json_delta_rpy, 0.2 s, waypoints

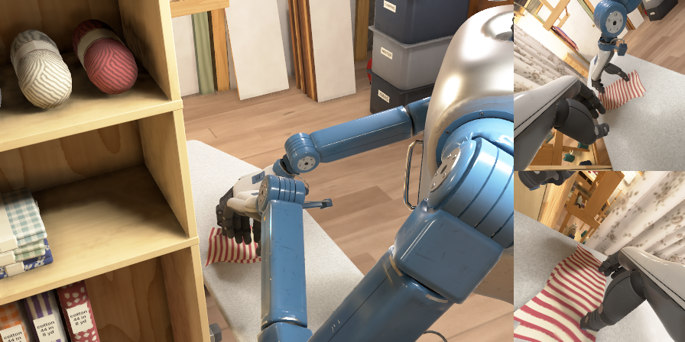R 665 -343 906, 12 -3 -99, 91 41 10, 120, tips 22 -4 177, 30 137 178, 5 137 178, -18 138 172, -39 136 151. L 565 -147 1030, 17 1 -99, -64 76 -10, 24, tips 21 -44 176, 30 -89 178, 5 -89 178, -17 -90 173, -39 -92 155. Camera 84 985 2028, 32 -78 -54, -93 -36 -5

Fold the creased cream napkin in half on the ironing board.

{"right": {"position": {"x": 2.5, "y": -7.7, "z": -2.4}, "rotation": {"roll": 0.4, "pitch": -0.5, "yaw": 0.1}, "thumb": {"thumb_x": -0.6, "thumb_y": 0.9, "thumb_z": 0.1}, "middle": {"middle_x": 0.0, "middle_y": -0.2, "middle_z": -0.2}, "ring": {"ring_x": 0.0, "ring_y": 0.1, "ring_z": 0.0}, "little": {"little_x": -0.4, "little_y": 2.1, "little_z": -0.5}}, "left": {"position": {"x": 0.2, "y": -0.1, "z": -0.1}, "thumb": {"thumb_x": 0.3, "thumb_y": -0.5, "thumb_z": 0.3}}}
